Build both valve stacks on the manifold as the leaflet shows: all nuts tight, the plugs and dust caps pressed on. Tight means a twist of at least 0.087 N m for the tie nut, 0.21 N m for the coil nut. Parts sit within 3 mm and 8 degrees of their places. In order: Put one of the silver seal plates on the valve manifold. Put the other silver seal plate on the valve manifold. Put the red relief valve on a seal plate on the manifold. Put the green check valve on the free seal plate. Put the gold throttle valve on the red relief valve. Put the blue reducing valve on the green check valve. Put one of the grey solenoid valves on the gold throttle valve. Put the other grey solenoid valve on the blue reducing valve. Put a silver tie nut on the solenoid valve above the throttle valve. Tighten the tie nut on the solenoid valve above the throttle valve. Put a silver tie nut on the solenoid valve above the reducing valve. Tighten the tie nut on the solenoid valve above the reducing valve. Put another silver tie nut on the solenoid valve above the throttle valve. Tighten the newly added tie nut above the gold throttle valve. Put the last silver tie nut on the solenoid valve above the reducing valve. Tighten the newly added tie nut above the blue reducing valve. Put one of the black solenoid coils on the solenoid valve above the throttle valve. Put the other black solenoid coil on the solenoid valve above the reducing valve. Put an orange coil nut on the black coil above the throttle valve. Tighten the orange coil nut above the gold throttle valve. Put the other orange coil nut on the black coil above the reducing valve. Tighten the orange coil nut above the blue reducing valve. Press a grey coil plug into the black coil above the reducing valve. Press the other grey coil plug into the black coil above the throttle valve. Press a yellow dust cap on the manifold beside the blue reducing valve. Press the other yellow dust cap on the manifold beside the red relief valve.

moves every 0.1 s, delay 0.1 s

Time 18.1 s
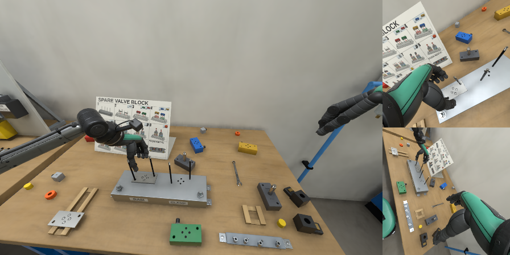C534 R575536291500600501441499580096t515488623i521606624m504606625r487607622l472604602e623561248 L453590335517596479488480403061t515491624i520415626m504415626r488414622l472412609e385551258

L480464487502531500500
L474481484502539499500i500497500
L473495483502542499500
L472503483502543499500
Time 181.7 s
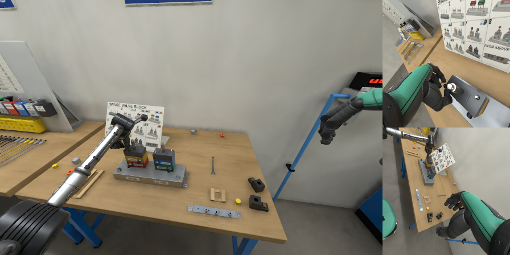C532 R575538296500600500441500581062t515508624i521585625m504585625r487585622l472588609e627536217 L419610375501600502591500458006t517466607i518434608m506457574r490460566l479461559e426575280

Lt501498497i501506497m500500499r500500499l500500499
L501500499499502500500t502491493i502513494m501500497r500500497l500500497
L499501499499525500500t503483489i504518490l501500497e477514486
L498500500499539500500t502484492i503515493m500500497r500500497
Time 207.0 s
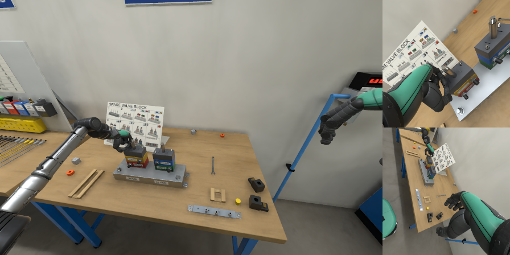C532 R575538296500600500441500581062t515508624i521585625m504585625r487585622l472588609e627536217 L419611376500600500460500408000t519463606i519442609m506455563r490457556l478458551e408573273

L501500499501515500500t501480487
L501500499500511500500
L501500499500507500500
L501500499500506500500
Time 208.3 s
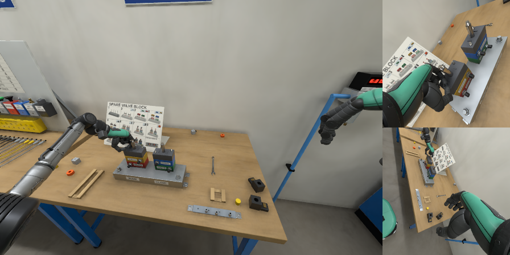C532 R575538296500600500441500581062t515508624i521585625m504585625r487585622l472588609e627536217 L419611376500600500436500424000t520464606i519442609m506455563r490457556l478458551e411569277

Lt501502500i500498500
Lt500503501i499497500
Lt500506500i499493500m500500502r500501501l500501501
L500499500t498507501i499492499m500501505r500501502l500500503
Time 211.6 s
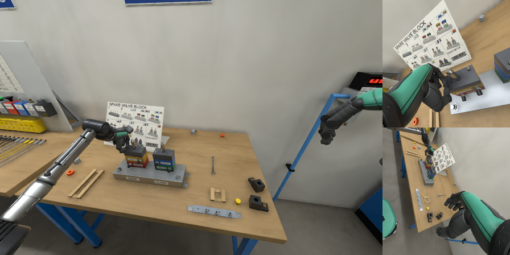C532 R575538296500600500441500581062t515508624i521585625m504585625r487585622l472588609e627536217 L419611376500600500505500400000t517464606i518441608m506457574r490459566l479461560e407578269

Lt502485490i504518489m500500497r500500497l501500497
L500499500t502483489i504519487m500500497
Li504519488m500500497r500500497l501499497
Lt502482489m500500497r500500497
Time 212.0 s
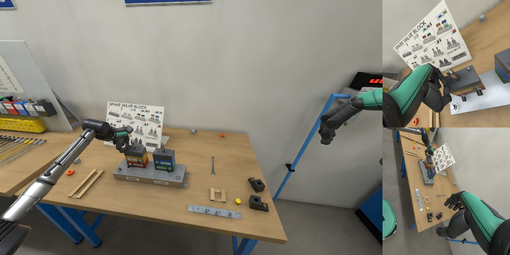C532 R575538296500600500441500581062t515508624i521585625m504585625r487585622l472588609e627536217 L419611376500600500505500400000t518463605i519442608m506457571r490459562l479461556e407578269

Li504519487m500500497l500500498
Lm500500497r500500497l500500498
hold
Lm500500497r500499497l500499498
hold
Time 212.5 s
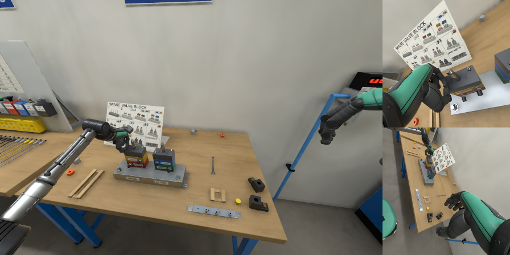C532 R575538296500600500441500581062t515508624i521585625m504585625r487585622l472588609e627536217 L419611376500600500505500400000t517463606i518443608m506456566r490459558l479460553e407578269

L500500499500501500500m500500497l500499498
L501500499500507500500m500499498r499499499
L501499499499514500500
L501499499499517500500
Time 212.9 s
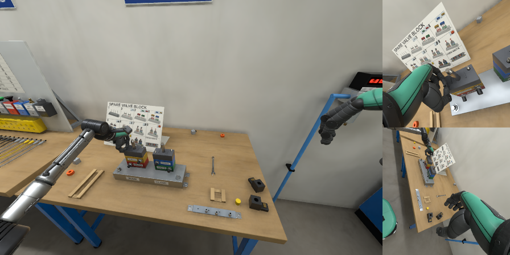C532 R575538296500600500441500581062t515508624i521585625m504585625r487585622l472588609e627536217 L419611376500600500496500400000t518463606i518442608m506456563r490458557l478459551e407577269

L501499499500518500500m500499499r500499499l500499499
L502499499500519500500
L502499499500519500500
L502499499500519500500
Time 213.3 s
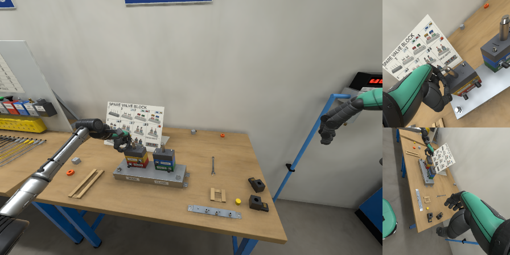C532 R575538296500600500441500581062t515508624i521585625m504585625r487585622l472588609e627536217 L419611376500600500471499404000t519463606i518442608m506455562r490457556l478458550e407575271

L502499499500518500500
L502499499500512500500
hold
hold
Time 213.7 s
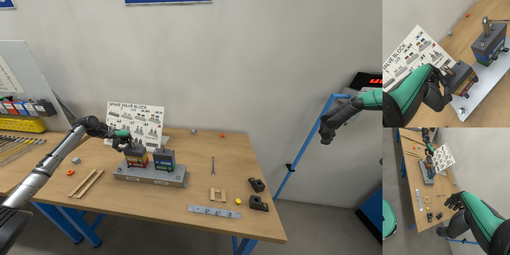C532 R575538296500600500441500581062t515508624i521585625m504585625r487585622l472588609e627536217 L419611376500600500456499410000t519463606i518442608m506455562r490457556l478458550e408573273

L500499499500500500500i505520485
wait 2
L501499499
hold
Lt500487492i503516489
Lt500495498i501506497
Lt500501500i500499500
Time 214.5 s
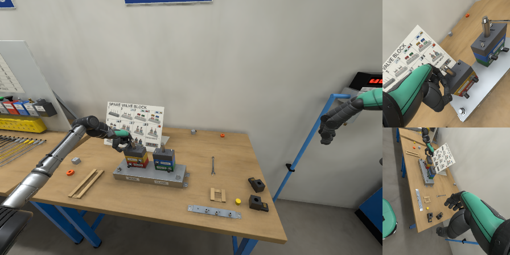C532 R575538296500600500441500581062t515508624i521585625m504585625r487585622l472588609e627536217 L419611376500600500456499410000t519463606i519442608m506455562r490457556l478458550e408573273

Lt500502500
Lt500502500i500498500
Lt500503501i500498500
Lt499506500i499494499m500501502r500501501l500501501
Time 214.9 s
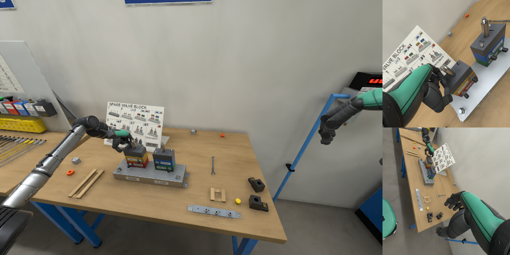C532 R575538296500600500441500581062t515508624i521585625m504585625r487585622l472588609e627536217 L419611376500600499456499410003t519465606i518440609m506455562r490457556l478458550e408573273

Lt499507501i499493499m500501505r500503503l501503503
Li499495499m500501506r500502506l500501504
Lt499502500m500500506r500501504l501502504
Lm500500506r500500503l501501505
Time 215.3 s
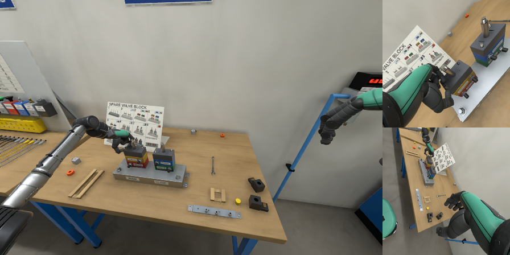C532 R575538296500600500441500581062t515508624i521585625m504585625r487585622l472588609e627536217 L419611376500600500456499410012t518472607i517434608m506456568r490460561l478460554e408573273

Lm500500505r500500502
Lr500500502l500499503
Lm500500502r500500502l500500502
Lr500500502
L500498500r500500502
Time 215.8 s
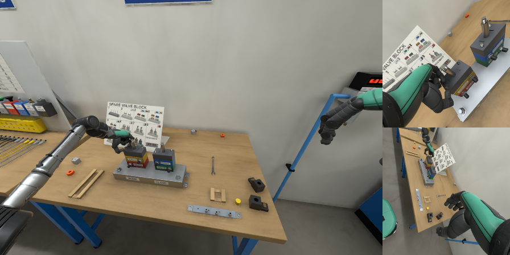C532 R575538296500600500441500581062t515508624i521585625m504585625r487585622l472588609e627536217 L419611376500600500456499410012t518472606i517433608m506456574r490460564l479461559e408573273

L500487500r500500502
L500473500
L501457499
L505449496500499500500t500501500
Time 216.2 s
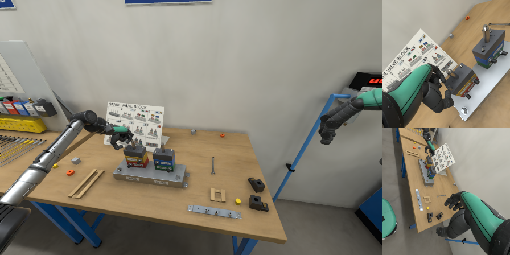C532 R575538296500600500441500581062t515508624i521585625m504585625r487585622l472588609e627536217 L419601376500600500456500410012t518472606i517433608m506456574r490460566l479461559e407570274

L520459488500495500500
L537480479499491500500
L548505473499488500500
L551521471500487500500
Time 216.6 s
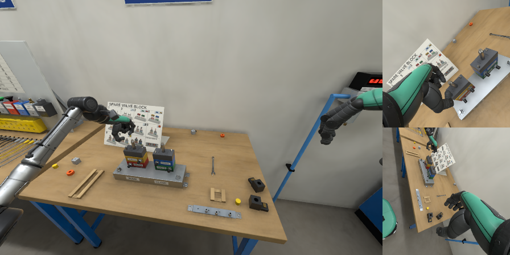C532 R575538296500600500441500580062t515508624i521585625m504585625r487585622l472588609e627536217 L432591369499600500466500406013t518473606i517433608m506456574r490460566l479461559e405573271

L552530471500488500500
L551531472499488500500
L551531472499488500500
L551531471499487500500
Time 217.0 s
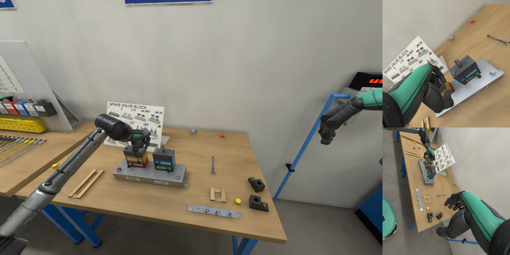C532 R575538296500600500441500581062t515508624i521585625m504585625r487585622l472588609e627536217 L454603357499600500483500401013t518473606i517433608m506456574r490460566l479461559e409584265

L552530471500487500500
L552530471500487500500
L551530472500488500500
L551530472499488500500
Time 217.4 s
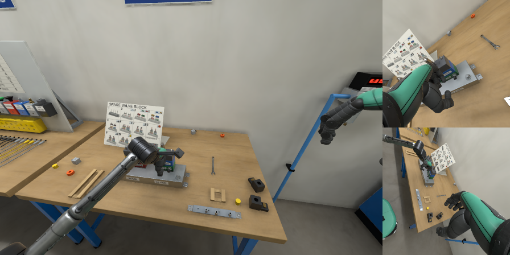C532 R575538296500600500441500581062t515508624i521585625m504585625r487585622l472588609e627536217 L475616345500600500502500400013t518473606i517433608m506456574r490460566l479461559e419593262

L552529472500488500500
L552530472500487500500e536514496
L551530471500487500500
L550529472500488500500
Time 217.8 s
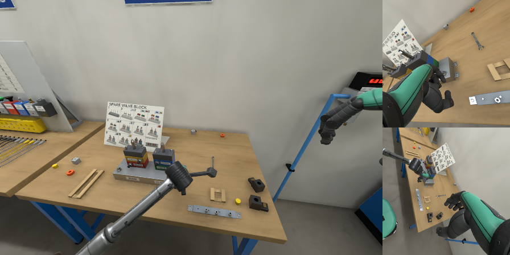C532 R575538296500600500441500581062t515508624i521585625m504585625r487585622l472588609e627536217 L497628333500600500520500402013t518473606i517433608m506456574r490460566l479461559e434600260

L546527474500489500500
L539522478500491501500
L527516484500493500500
L517510490500496500500e512498502
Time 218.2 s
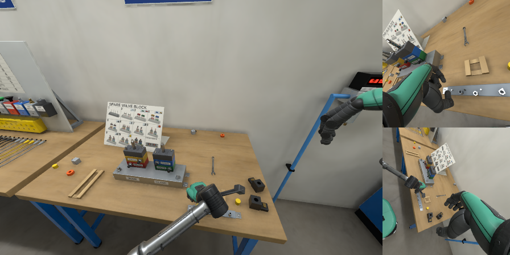C532 R575538296500600500441500580062t515508624i521585625m504585625r487585622l472588609e626536217 L513638324500600500533500406013t518473606i517433608m506456574r490460566l479461559e449603256

L507505496
hold
L500500500
hold
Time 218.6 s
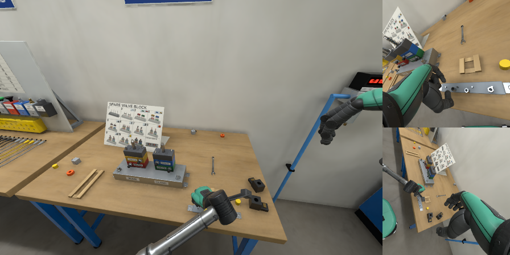C532 R575538296500600500441500581062t515508624i521585625m504585625r487585622l472588609e627536217 L515639323500600500534500406013t518473606i517433608m506456574r490460566l479461559e450602258

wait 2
L501511500t500498500i500501500
L501522500t500496499i501504499m500500499r500500499l500499499
L501525499500501499500t500499500i500501500m500501500r499500500l500499500
L500519499t500496499i500504499m500500499r500500499l500500499
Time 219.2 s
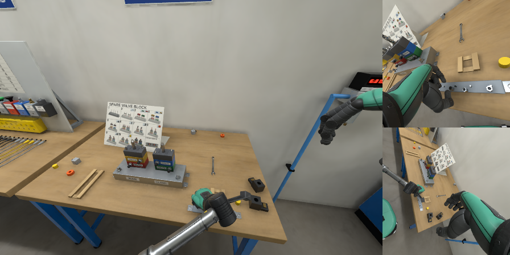C532 R575538296500600500441500581062t515508624i521585625m504585625r487585622l472588609e627536217 L516645323500600500534500406009t518470606i518435607m506456574r490460565l479461559e450603256

L500511500500500500500t500501500i500499500m500500501r500500501l500500501
hold
Li500498501
Lt500499501i500502501
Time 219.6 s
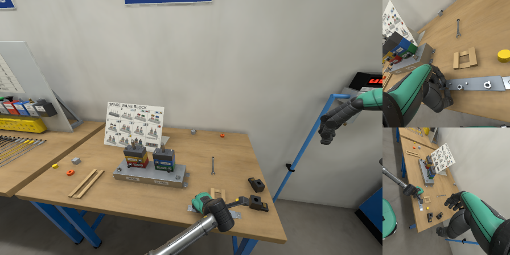C532 R575538296500600500441500581062t515508624i521585625m504585625r487585622l472588609e627536217 L516649323500600500534500406010t518471606i518435607m506456574r490460566l478461560e450603255

Lt500496500i500504500
Li500505500
Lt500496500i501505500
Li501505500
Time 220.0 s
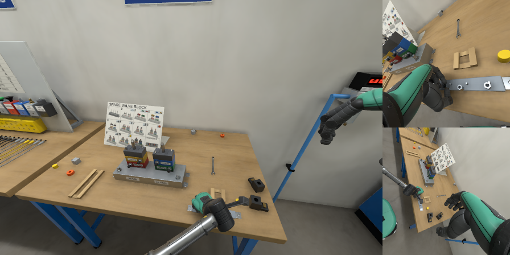C532 R575538296500600500441500581062t515508624i521585625m504585625r487585622l472588609e627536217 L516649323500600500534500406005t518467606i518439608m506456574r490460566l478461560e450603255

hold
Lt500498500
Lt500501499
Lt500498498i500504498m500500498r500500498l501500499
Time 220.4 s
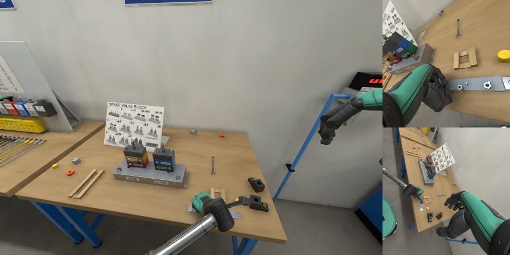C532 R575538296500600500441500581062t515508624i521585625m504585625r487585622l472588609e627536217 L516649323500600500534500406001t518465607i519442608m506456574r490460566l478461560e450603255

Lt501496497i501507497m500500497r500500497l501500497
Lt501494497i501507496m500500497
Lt501493497i502507496m500500497r500500497l501500497
Lm500500497r500500497l501500498
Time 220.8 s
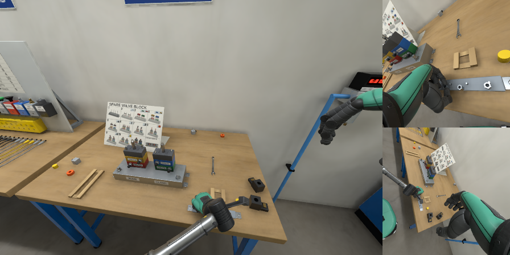C532 R575538296500600500441500581062t515508624i521585625m504585625r487585622l472588609e627536217 L516649323500600500534500406000t518465606i519444607m507456571r490460563l479461557e450603255

Lm500500497l501500498
Li500508496m500500497r500500497l500500498
L499498500m500500497l500500498
L499487500
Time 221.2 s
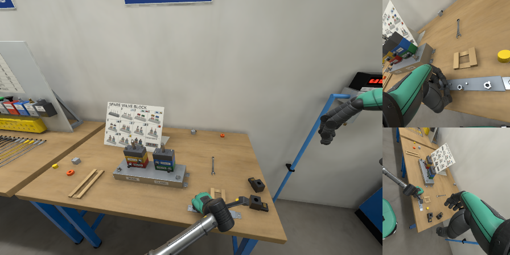C532 R575538296500600500441500581062t515508624i521585625m504585625r487585622l472588609e627536217 L516649323500600500534500406000t518465606i519444608m507456567r490460560l479461554e450603255

L496475503500502500500t501493497m500500497r500499497l500499498
L485465513500508500500e481493513
L472461523500514500500
L463459530499518500500i501507496m500499498r500499499l500499499
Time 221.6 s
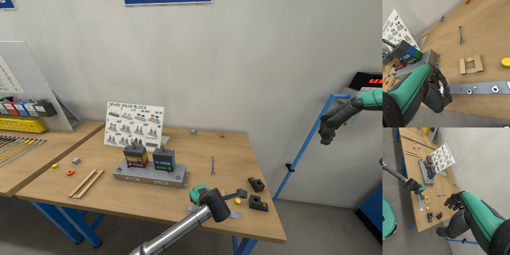C532 R575538296500600500441500581062t515508624i521585625m504585625r487585622l472588609e626536217 L510636328500600500524500403000t518465606i519445608m507456564r490459557l479460552e443601260

L459459532499521500500t500494497
L459459534500521500500r499499499l500499499
L459459534500521500500r499499499
L459459533500521499500i501506497r500498499e465476515
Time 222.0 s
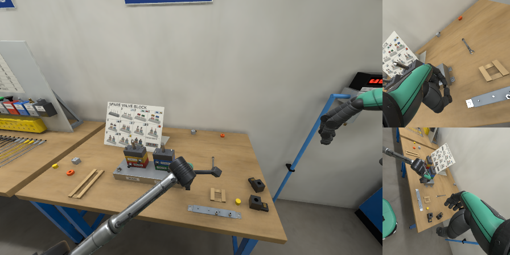C532 R575538296500600500441500581062t515508624i521585625m504585625r487585622l472588609e627536217 L493619341499600499494499400000t518465606i519444608m507455563r490458556l478458551e428594266

L459458533500521499500e468473514
L459459534500521499500
L459458534500521500500
L459459533500521500500t501494498
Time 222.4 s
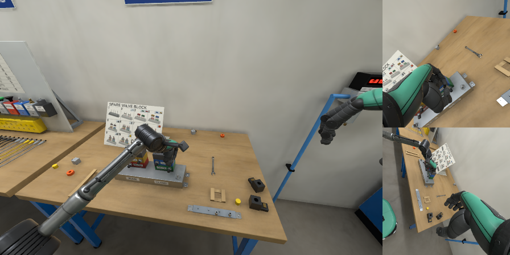C532 R575538296500600500441500581062t515508624i521585625m504585625r487585622l472588609e627536217 L476602355500600499465499406000t517465606i519444608m507455563r490457556l478458551e417582272

L459461533500521499500
L460473533500521499500
L463488531501519500500
L476514520501512500500
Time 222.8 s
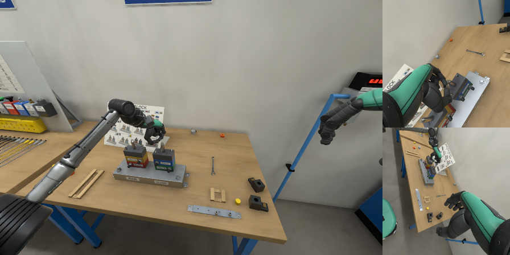C532 R575538296500600500441500581062t515508624i521585625m504585625r487585622l472588609e627536217 L459591369500600499439499421000t518465606i519444608m507455563r490457556l478458551e415570279

L490535508501505500500
L499537500t500495498
L500524499
L500511499
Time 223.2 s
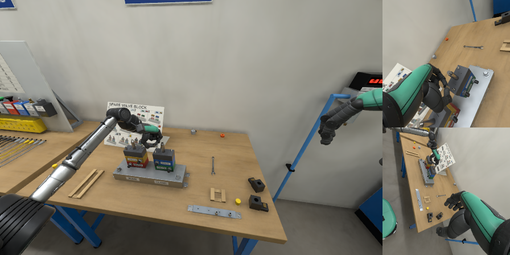C532 R575538296500600500441500581062t515508624i521585625m504585625r487585622l472588609e627536217 L456603371500600500436500423000t517465606i519444608m507455563r490457556l478458551e415574277

Lt501495498
hold
hold
L501505500501500498500
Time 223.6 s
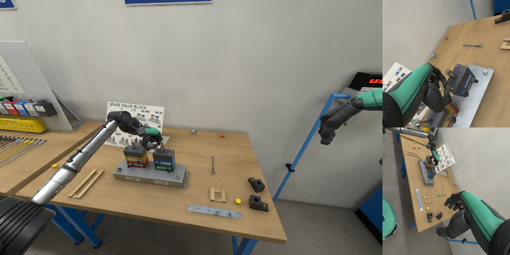C532 R575538296500600500441500581062t515508624i521585625m504585625r487585622l472588609e627536217 L456604371500600500436500423000t518465606i519444608m507455563r490457556l478458551e415574277

L502509500503500496500
L501508499
hold
hold
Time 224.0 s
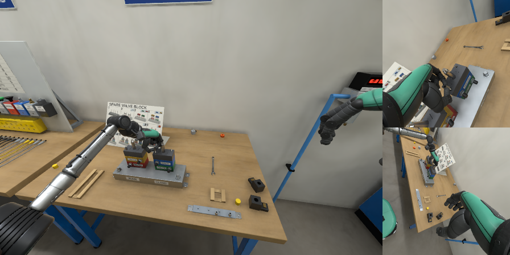C532 R575538296500600500441500581062t515508624i521585625m504585625r487585622l472588609e627536217 L457607371503600503436504423000t518465606i519444608m507455563r490457556l478458551e415577275

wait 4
L499500501501499500500
L499501501501498501500
L500502501501497501500
L500502500500496500500
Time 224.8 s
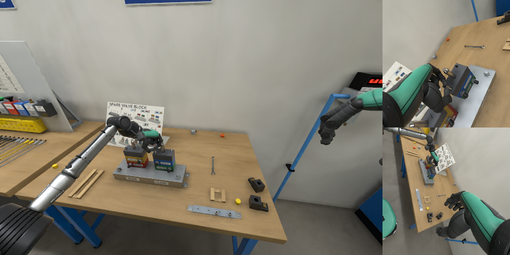C532 R575538296500600500441500581062t515508624i521585625m504585625r487585622l472588609e627536217 L457607371502600504437504422000t518465606i519444608m507455563r490457556l478458551e415577274

L500502499500495500500
L500502500500493500500
L500502500500493500500
L500502500500493500500
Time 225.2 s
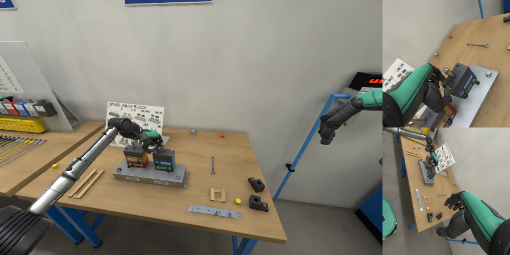C532 R575538296500600500441500581062t515508624i521585625m504585625r487585622l472588609e627536217 L457608372502600504444505417000t518465606i519444608m507455563r490457556l478458551e414579273

L500502500500493500500
L500502500500493500500
L500501500500493500500
L500501499500493500500
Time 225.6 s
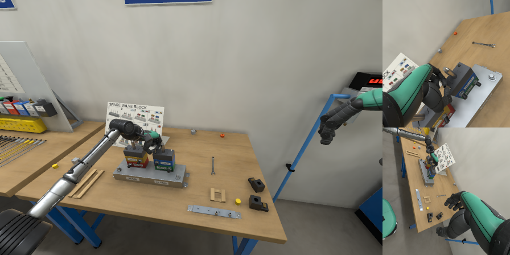C532 R575538296500600500441500581062t515508624i521585625m504585625r487585622l472588609e627536217 L457609372502600504452505412000t518465606i519444608m507455563r490457556l478458551e414580272

L500502499500493500500
L500501500500495500500
hold
L500499500
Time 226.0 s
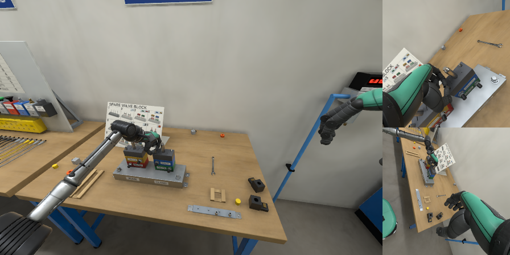C532 R575538296500600500441500581062t515508624i521585625m504585625r487585622l472588609e627536217 L457609371502600504460505409000t518465606i519444608m507455563r490457556l478458551e414581272

Lt500496499
hold
L500499499498499501500t500498499i501503498
L499500498496496502500t500500499i500500501
L499500497496485501500t500501500i500499500
L499501497497468501500t500502500i499499500
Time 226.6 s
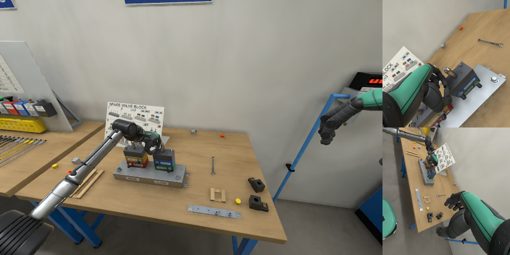C532 R575538296500600500441500581062t515508624i521585625m504585625r487585622l472588609e627536217 L456609371500600501464501407001t517466606i519443609m507455563r490457556l478458551e415580273

L499502498499456501500t500503500i499498499
L500501498500451501500t500503500i500498499
L500501498500450500500t500506500i499492499m500501504r500502504l500501503
L501500499500450501500t500504500i499492498m500501506
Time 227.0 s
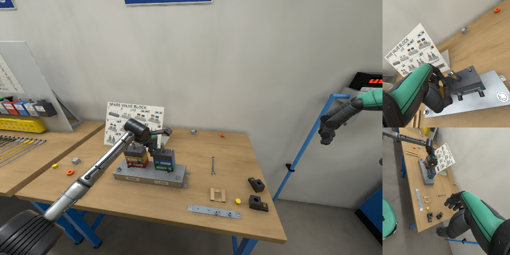C532 R575538296500600500441500581062t515508624i521585625m504585625r487585622l472588609e627536217 L456610370500600499525499403006t517469606i518440609m507455563r490457556l478458551e424583275

L501500499500450501500t500502500i499494499m500500506r500502507l501502506
L501499499500450501500i500499500m500500506
L501499499499452501500m500500506l500500503
L503500499499455501500r500500502l500500502e538468522
